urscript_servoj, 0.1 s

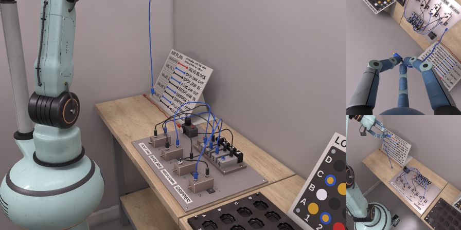R joints -36 8 62 -44 104 -61, 444 97 615, 36 -54 -76, 19 84 -50, 7, tips 0 -15 147, 9 5 148, -9 5 147. Torso joints 318. Camera -279 -1015 755, 53 73 -44, 81 -59 -2
servoj([-0.6208, 0.1333, 1.0766, -0.7724, 1.8085, -1.0733])
rq_move(242)
set_thumb([0.000, -0.015, 0.147])
set_index([0.009, 0.005, 0.148])
set_middle([-0.009, 0.005, 0.147])
set_torso([0.318])

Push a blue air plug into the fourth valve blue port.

servoj([-0.5815, 0.0857, 1.1028, -0.7921, 1.7878, -1.1167])
rq_move(247)
set_thumb([0.000, -0.014, 0.146])
set_index([0.007, 0.004, 0.146])
set_middle([-0.007, 0.004, 0.146])
